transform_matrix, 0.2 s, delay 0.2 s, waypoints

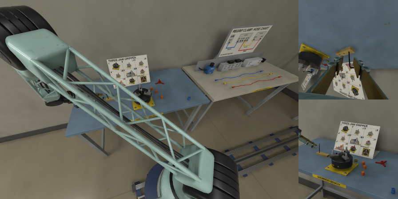R 780 445 87, 50 -61 -62, 74 67 -7, 44. Camera 57 190 744, 65 -17 -74, -26 -97 0
matrix: -0.458 0.738 0.496 0.780 0.419 0.671 -0.612 0.445 -0.784 -0.073 -0.616 0.087; gripper: 0.044

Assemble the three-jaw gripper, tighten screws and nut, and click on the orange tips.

matrix: -0.778 0.508 0.370 0.787 0.284 0.810 -0.514 0.448 -0.561 -0.294 -0.774 0.110
